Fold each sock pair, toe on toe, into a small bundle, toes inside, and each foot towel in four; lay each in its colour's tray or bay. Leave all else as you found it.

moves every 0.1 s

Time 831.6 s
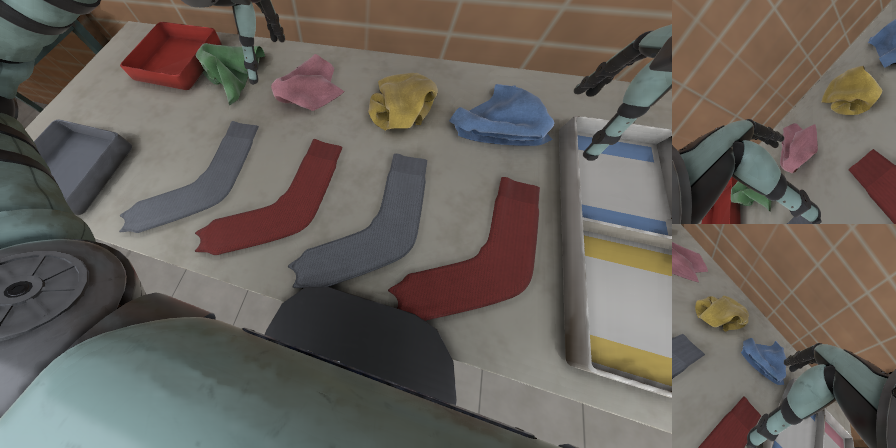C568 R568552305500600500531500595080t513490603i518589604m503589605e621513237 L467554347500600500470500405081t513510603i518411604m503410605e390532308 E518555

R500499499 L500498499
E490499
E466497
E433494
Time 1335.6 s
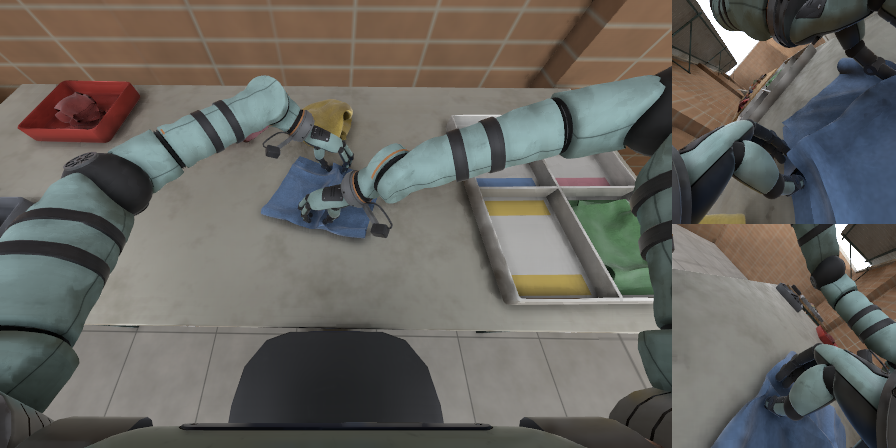C562 R487605312479598503403479513025t513521605i517559605m503558605e583532301 L498605349521598497403521512029t512482605i517441605m503441605e418561302 E500549

R495498499t500493500i500506500m500506500 L504500499t501512500i500493500m500493500
R496499499t500493500i500506500m500506500 L504500498t501511499
R497500499499500495500 L503501499501500505500t501510499
R497501499499500490500 L502503499501500510500
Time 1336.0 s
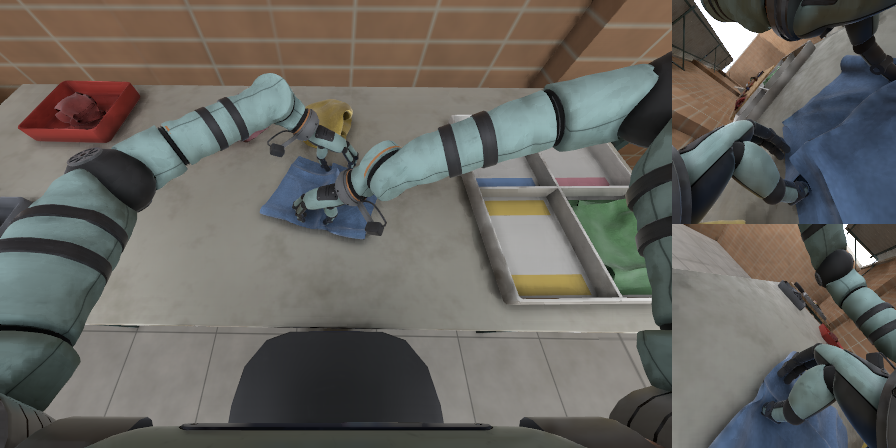C562 R486605313484599502402484513037t513515605i518565605m503564606e580530302 L500605349515599498402515512043t513490604i517435606m503435605e420560303 E500549

R497502498499500488500t500497500 L501503499501500511500
R498502498499500488500e472475502 L501503499502500512500t500503501
R499502499499500488500 L502503498502500512500t500502501
R499503498499500489500t500501500i500499500m500499500 L502502498501500511500t500498501i500502500m500502500
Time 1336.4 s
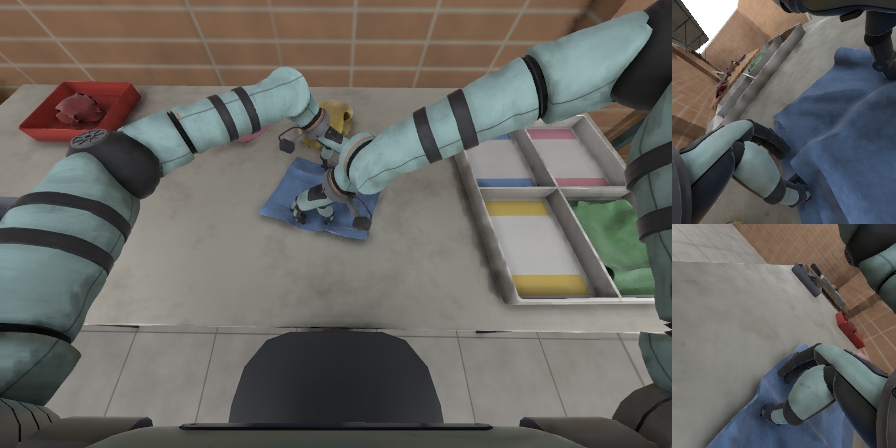C562 R486606313502600500401502513039t513513605i518565605m503565605e568520303 L500606349498600500401498513045t513493605i517435605m503435605e425555305 E500549

R500502498499500493500 L500502498501500507500t500495500m500501500
R503503499t501507499i500496499m500498499 Li501503500m500503500
R503504499t501514498i500491499m500495499 L497504499t499495500
R503504499t502521495i500486497m500493498 L496504500t499495500i501504500m500504500
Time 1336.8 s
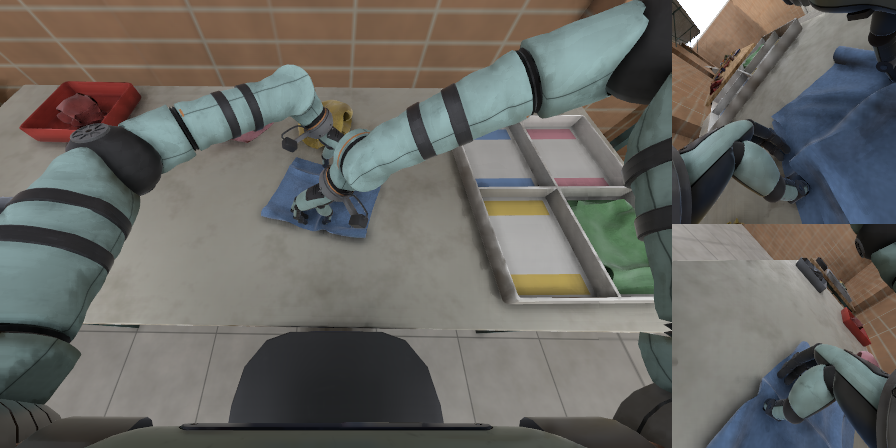C562 R486606313506600499401506513030t513519604i517562605m503563604e565518303 L500606349494600501401494512039t513488605i518436605m503438605e426553306 E500549

R503503498t502521494i500485497m500492499 L496504500t500495500
R503503498t501517494i500488497m500492499 L496504500t500495500i500505500m500503500
Rt500509497i500493499 L495504500t500495500m500502500
R502501499t499503500 L495505500t500495500i500504500m500503500
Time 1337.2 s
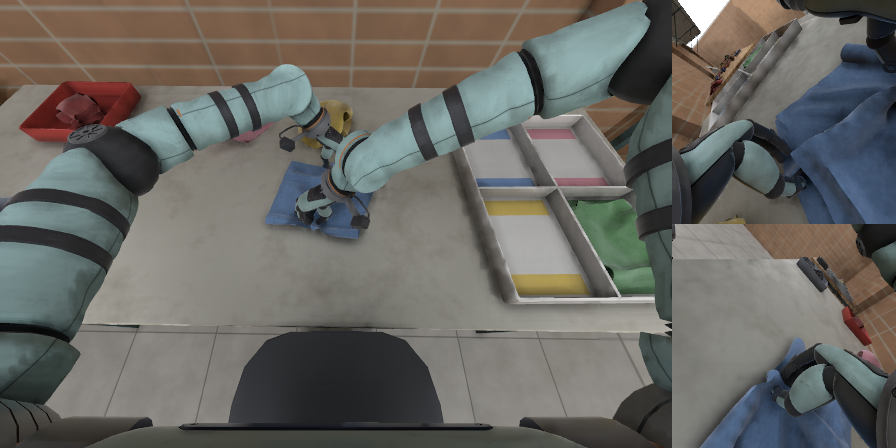C562 R487607313506600499401506513003t515536600i517549603m503554603e566518303 L499606349495600501401495512028t513482605i518440605m503441605e425553306 E500549

R503501499t499501500i500497500 L496505500t500495500i500504500
R503501499t499501501m500498501 L496504500t501491498i500505499m500502499
R503501499t499500501i500498500m500498501 L496504500t501483495i499511498m500506499
Rt499498501i500499500m500499501 Lt502477492i499514496m500508498
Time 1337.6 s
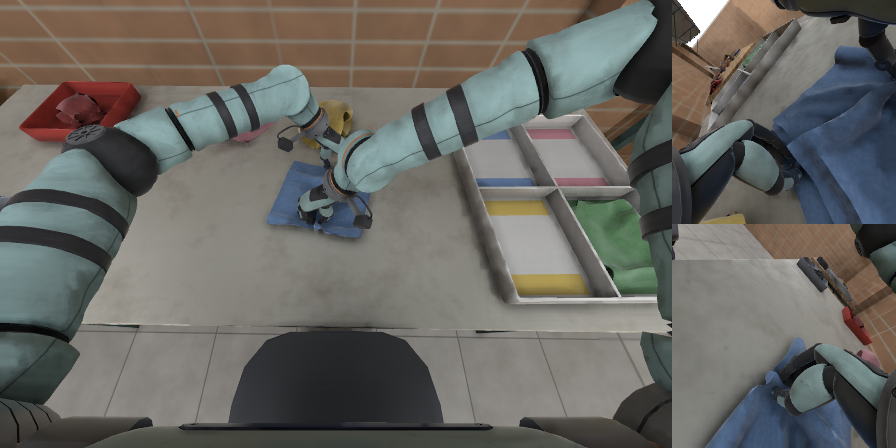C562 R488606313506600499401506513002t514535601i517549603m503552604e567518303 L498607349495600501401494512016t514474603i518446604m503445604e424554306 E500549

Rt499497502i500500501
Rt499496502i500501501m500500501 L498502499t501489496i500508497m500505499
Rt499496502i500502501 Lt501495498i500506498m500502500
Lt500498500i500505499
Rt500497501i500502501 Lt500502501i500503500m500499501
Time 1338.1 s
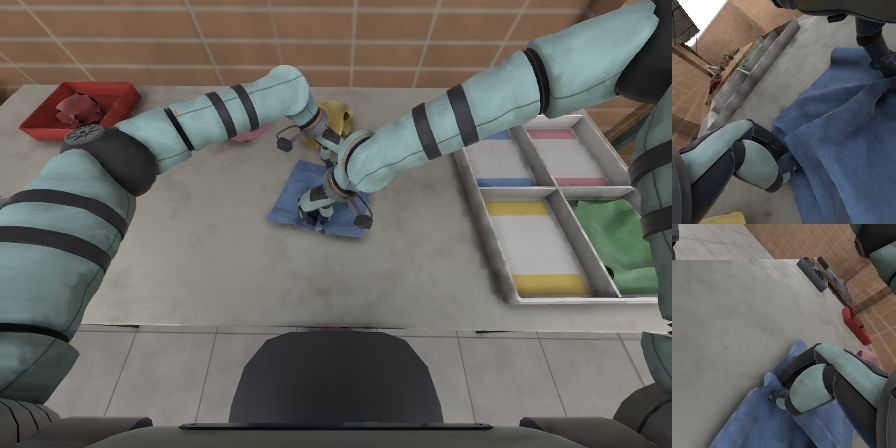C562 R488606313506600499401506513006t513531603i517549604m503551604e567518303 L497607349494600501401494512001t513464600i517450603m503451603e424553306 E500549

Lt500504502i500502500
Lt500504502i500501501m500499501
Rt500498500i500502501 Lt500505502i500499501m500499501
R501502499 Lt500505502
hold
Lt500503501
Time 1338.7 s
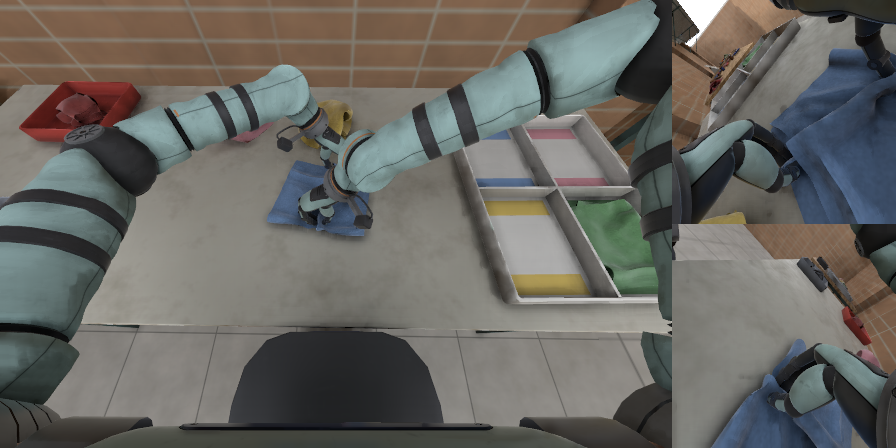C562 R488606313506600499401506513010t513528604i517549604m503551604e567518303 L498607349494600501401494512007t513470603i517451604m503451604e424553306 E500549

Li500498501
Rt500502500m500500501 Lm500499501
R501502499500500501500t500504499i501500500m500499500 L499503500500501500500m500498501
R502502499500501502500t500507499i500498500m500498500 L499503500500501499500t500500501i501499501m500499501
R502502499500501502500t501512496i500494498m500497499 L498503499499501498500t500496499i500501500m500501500
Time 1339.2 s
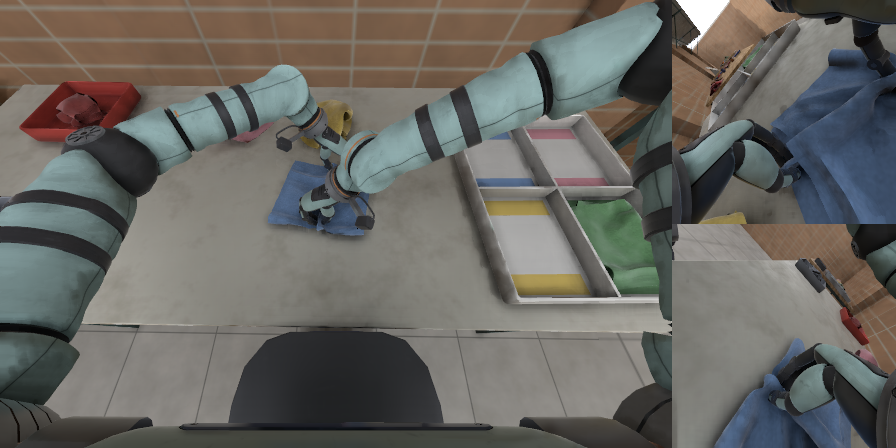C562 R489606313504600499401504514005t513531603i517548604m503550604e568518303 L497607349496600501401496513008t513471604i518451604m504451604e424554306 E500549

R502501499500501502500t502517493i499490496m500494498 L498502499499501498500t501488496i500505498m500503499
R502501499501501502500t502518492i499489496m500493498 L498502499500501498500t502481492i499511496m500506498
R501501498501501502500t502517492 L499502500500501498500t503479491i499513495m500506497
R501500498500501502500t502518492i500489496 L499501499500501498500t502483493
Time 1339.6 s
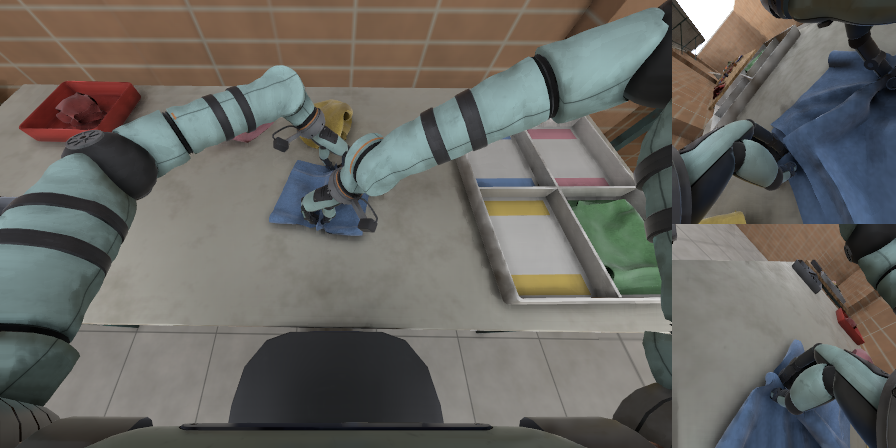C562 R489606313502600500401502515001t513534603i516547604m503548604e570519303 L497607349498600500401498515000t513464601i517451604m503454603e423555305 E500549

R502501499500501502500i500488495m501494498 L499501499500501498500
R501501499500501502500t503519492 Lt502485493m501504498
R500499498 L500499499i500514494
R500494498i500487495e498494499 L500493499m500505498
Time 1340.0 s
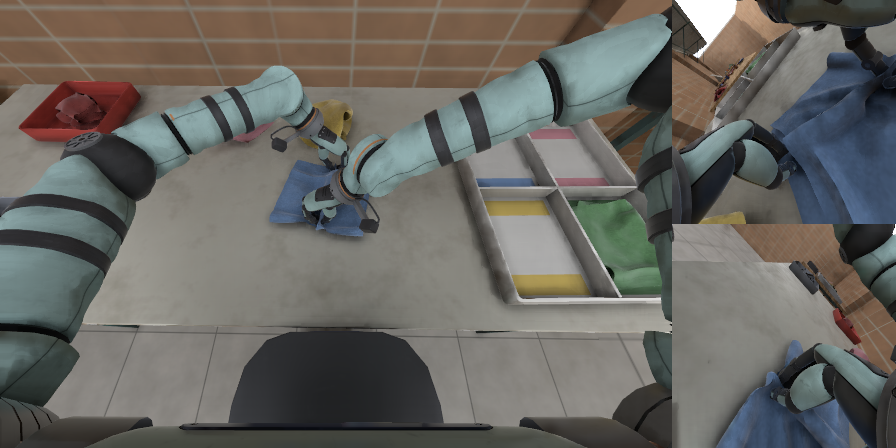C562 R489606312500600500401500516001t513534603i516547604m504547604e571520302 L497606349500600500401500516000t513463602i517451605m504454603e423555305 E500549

R500489498t503520491m500494497 L499487499t502485493
R500485497m500493497 L499484498m500505498
R500483497i500486494 L499484497
R500484498 L500485497e500491502
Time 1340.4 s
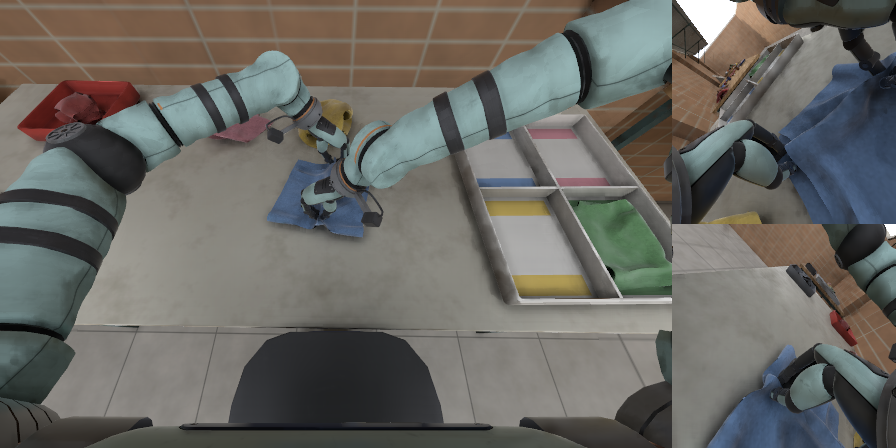C562 R489600312499600500401499516000t513534603i516547604m503547604e572514300 L497601348500600500401500516000t513463602i517451605m503454604e421552305 E500549

R500486498 L499486498
R501487498 L498485499m500505498
R502487498 L499485499
L500491499
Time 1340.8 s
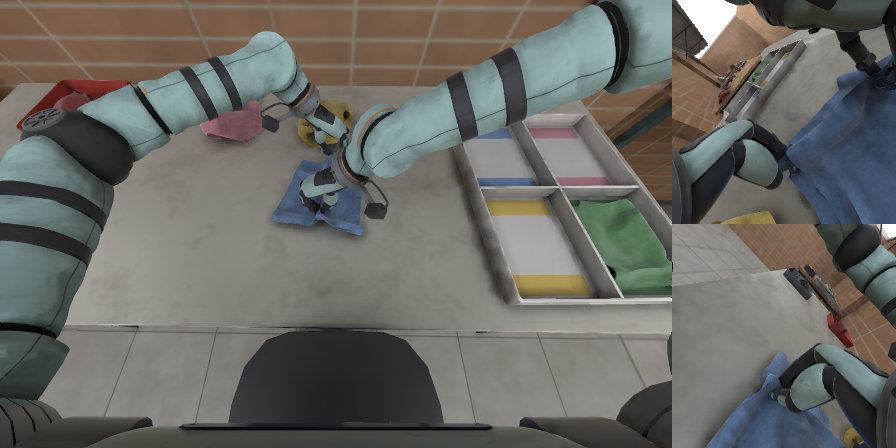C563 R490594312499600500401499516000t512534603i514547604m503546604e573510298 L496594348500600500401500516000t513463602i517451605m503454604e420548305 E500549

R500498498 L500496499t502484493
Li500515494
hold
R500499498 Lm501506498
Lt502484492
hold
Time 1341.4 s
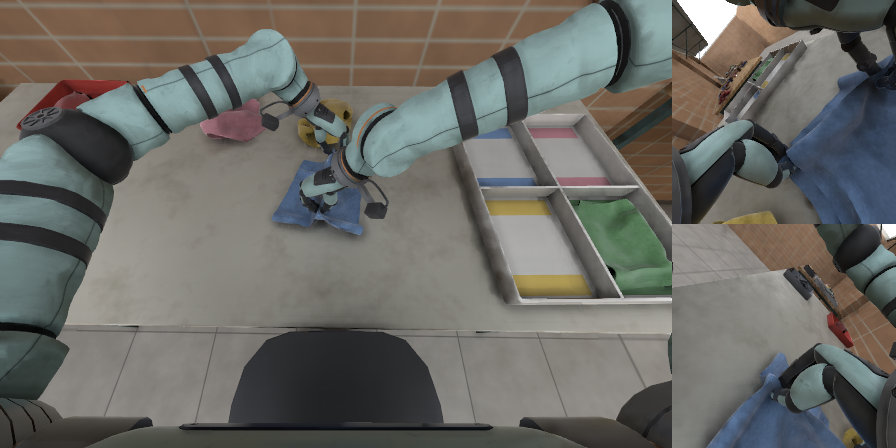C563 R490594312499600500401499516000t512534603i514547604m503546604e573510298 L496594348500600500401500516000t513463602i517451605m504454604e420547305 E500549

Lt502483492i500516494m500506497
hold
R500494499 L499494498
R501484499500499500500 L498484498500498500500i499516493m500507497
R501478499500498500500 L498477498500496500500
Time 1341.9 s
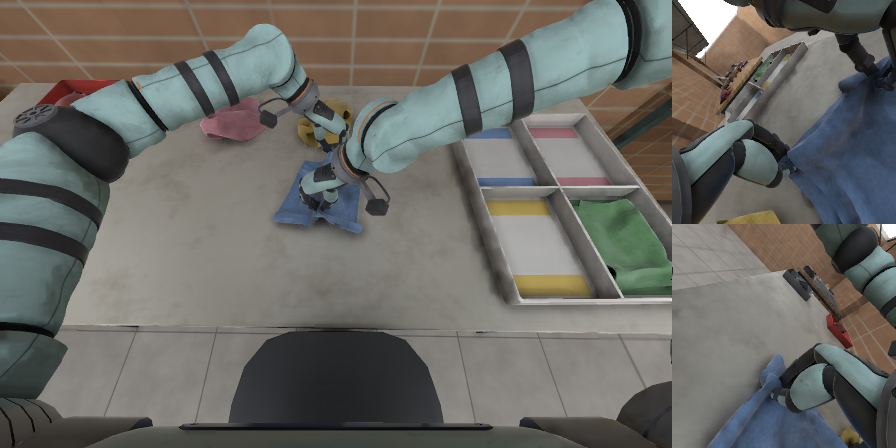C563 R490591312499600500401499516000t512534603i514547604m503546604e575509297 L496591348500600500401500514000t513463602i519452605m504455604e419546305 E500549

R501477499500498500500 L498476498500496500500
R502477499500498500500 L498477499500496500500t502482492
R501477499 L498477500500496500500
R501477499500499500500 L499477500500496500500
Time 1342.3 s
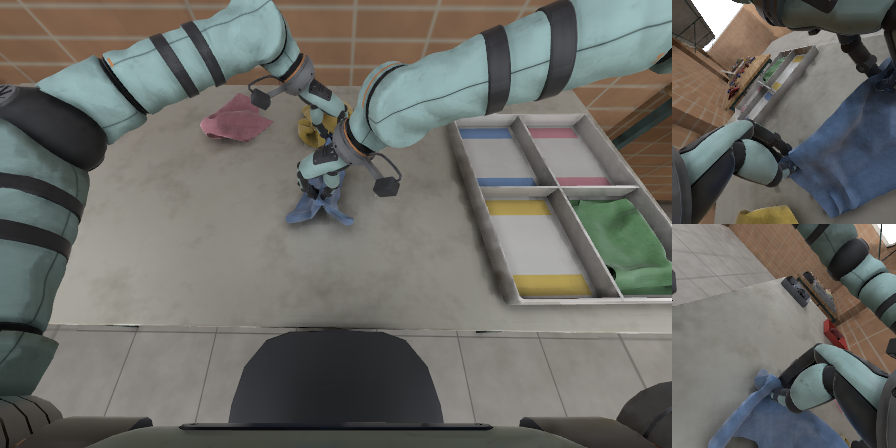C563 R490581312499600500401499513000t512534603i514547604m503546604e579507295 L495581348500600500400500508000t513463603i520453605m503455605e417540305 E500549

R501476499500498500500e505496496 L499476500500496500500t502482491
R500477500500498500500e504496496 L497478500500494500500m501507496e498485499
R498480501500498500500e502499499 L492481501500490500500
R498484502500498500500e500502501 L488483503500488500500
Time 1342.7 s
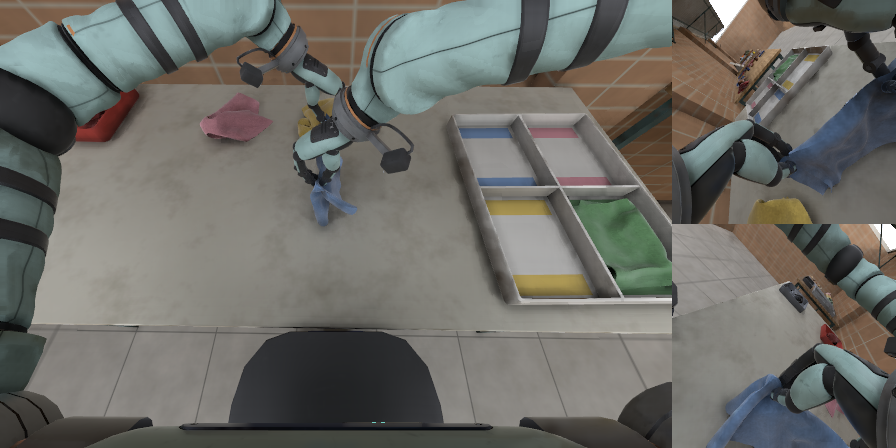C563 R490571313499600500400499510000t512534603i514547604m503546604e581504293 L493572349500600500400500497000t513463603i520453605m504455605e414533303 E500549

R497485502500498500500e499501501 L486484503500487500500
R497485502500498500500 L486485503500486500500
R498485503500498500500 L485485503500486500500
R498486504500497500500 L485486504500487500500
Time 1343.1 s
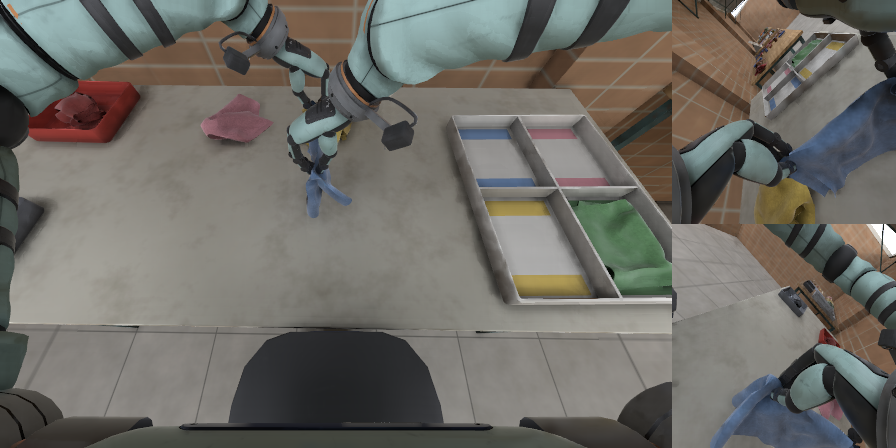C562 R489565315499600500400499507000t512534603i514547604m503546604e581504293 L486566351500600500403500476000t513463603i521453605m504455605e408528300 E500549

R498486503 L486485503500487500500
R499489501500498500500 L490488502500490500500
R499494500 L496493500
L499497499500499500500
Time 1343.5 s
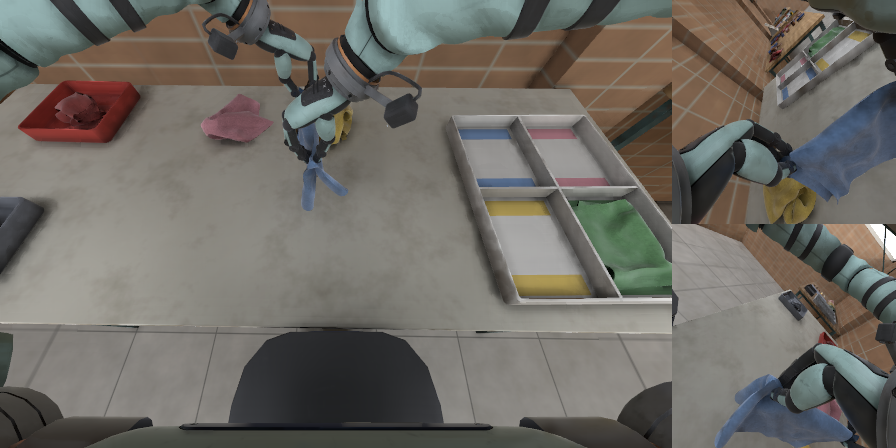C562 R489561316500600500400500504000t512534603i514547604m503546604e580504294 L482561352500600500407500463000t513463603i521454605m504455605e405525298 E500549

L500499499
hold
hold
R500498499501502500500 L503498498500502500500
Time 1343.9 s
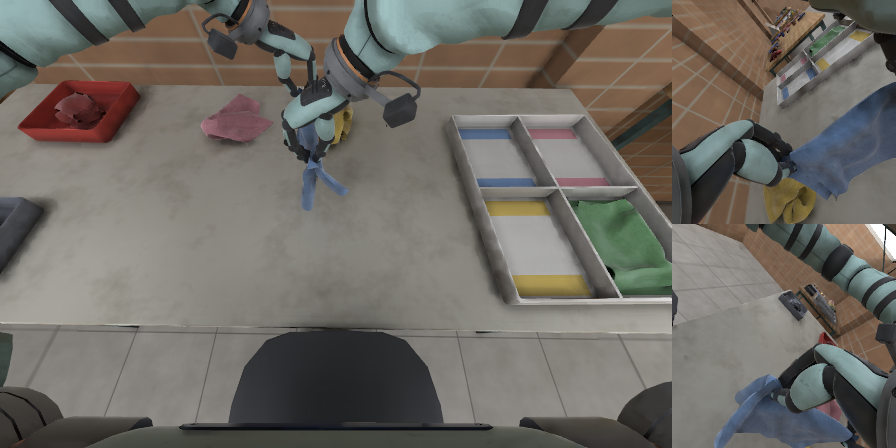C562 R488561316500600500400500504000t512534603i514547604m503546604e580504294 L482562352501600500407501463000t513463603i521454605m504455605e405525298 E500549

R499499500501504500500 L505498497500503500500
R498499500500504500500 L506498497500504500500
R497499500500504500500 L506498497500505500500
R498499499500503500500 L504498497
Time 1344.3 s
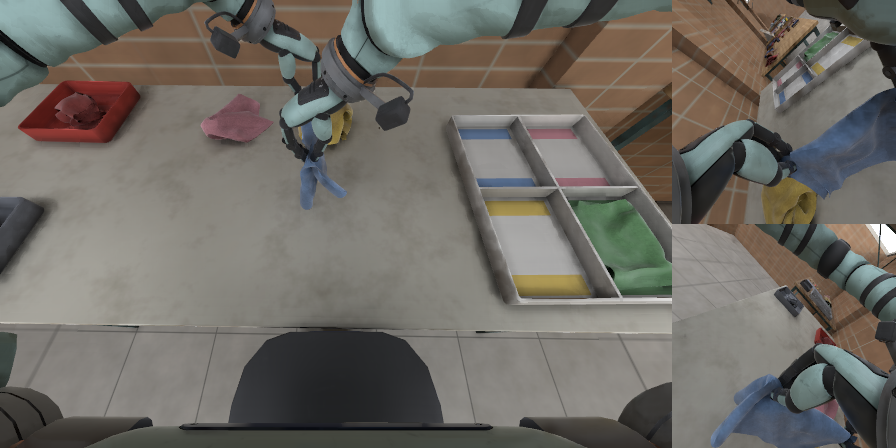C562 R487562317500600500400500510000t512534603i514547604m503546604e579503293 L484561352501600499405500469000t513463603i521454605m504455605e407525299 E500549

hold
L501498498
hold
hold
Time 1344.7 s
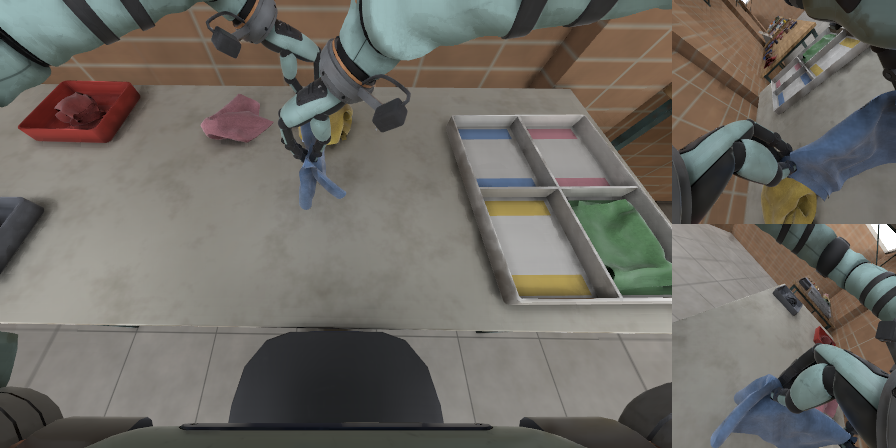C562 R487562316500600500401500511000t512534603i514547604m503546604e579502293 L485561351501600500405500469000t513463603i521454605m504455605e407525299 E500549

B500496500
B500486500
R503498499 B501475500
B501464499
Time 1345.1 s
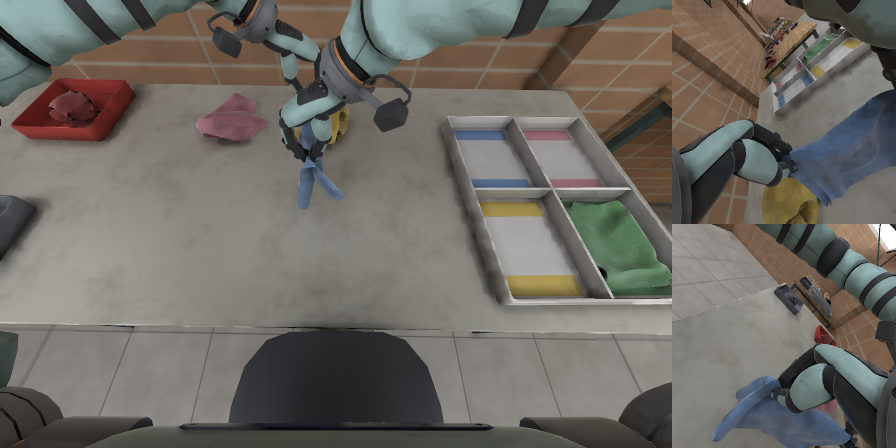C562 R488562316500600500401500511000t512534603i514547604m503546604e583502293 L485561351501600500405501469000t513463603i521454605m504455605e411525300 E500549

B501454499
B501446500
B501441499
B500438499
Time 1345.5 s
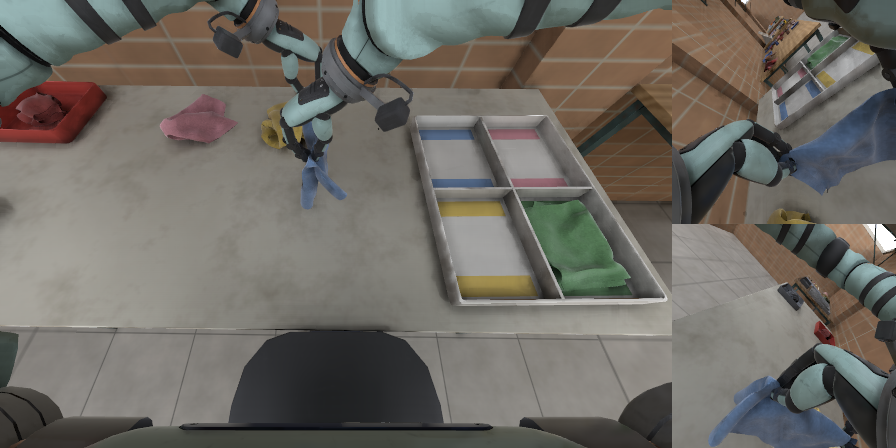C562 R488561316500600500401500511000t512534603i514547604m503546604e579502293 L485561351501600500405500469000t513463603i521454605m504455605e407525299 E500549

B500437499
B501439499
B501444499
B501451499
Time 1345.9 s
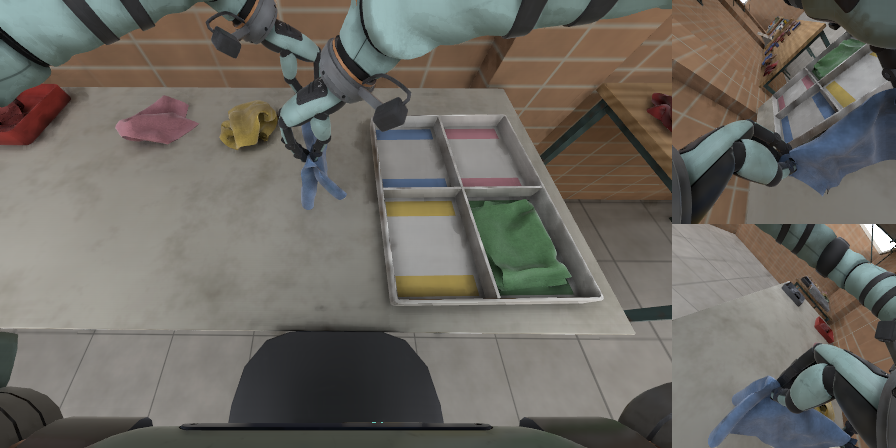C562 R487561317499600500401499510000t512534603i514547604m503546604e578502293 L484561351500600500405500469000t513463603i521454605m504455605e406525299 E500549

B501459500
B500470500
B500482500
hold
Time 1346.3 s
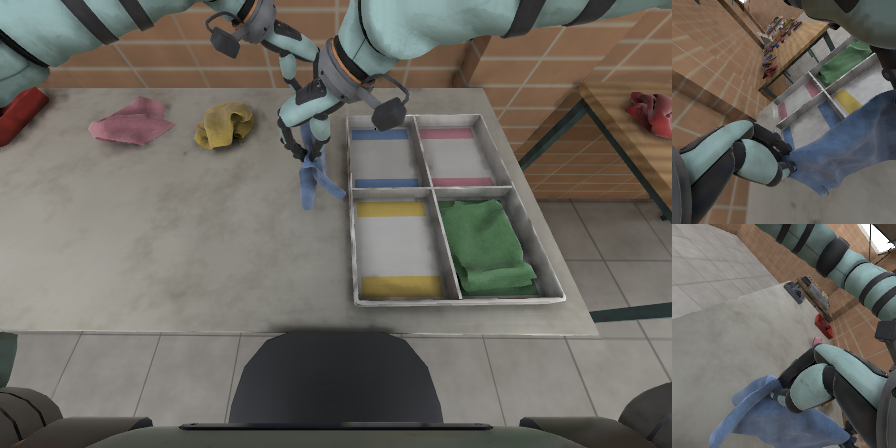C562 R487561316499600500401499510000t512534603i514547604m503546604e577502293 L484561351500600500405500469000t513463603i521454605m504455605e405525299 E500549

hold
hold
hold
hold
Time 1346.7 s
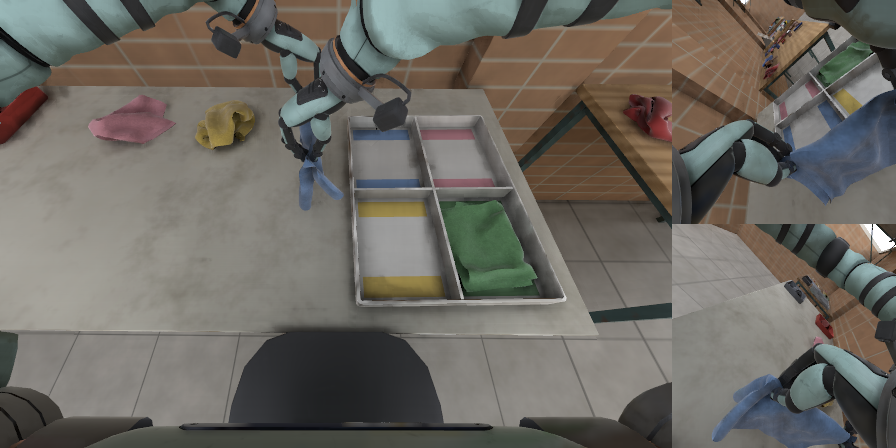C562 R488562316500600500401500511000t512534603i514547604m503546604e580502293 L485561351501600499405501469000t513463603i521454605m504455605e407525299 E500549

L502498498
R499499499 L499498499 B500498500
R495499499 L495499499 B500496500
R494498499 L494499499 B500494500
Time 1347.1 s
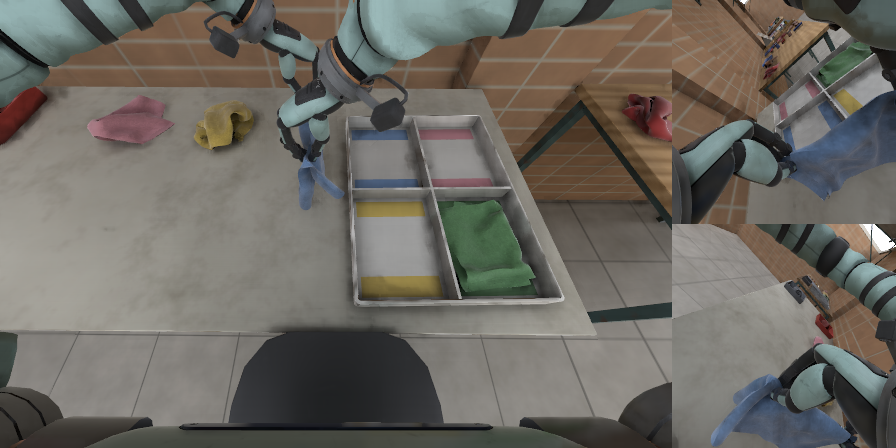C562 R487562317500600500401500510000t512534603i514547604m503546604e578502293 L484561351501600500405500469000t513463603i521454605m504455605e407526299 E500549

R493498498 L493498499 B500492500
R491499498 L491498498 B500490500
R489499499 L489498498 B500488500
R488498499 L488499499 B500486500
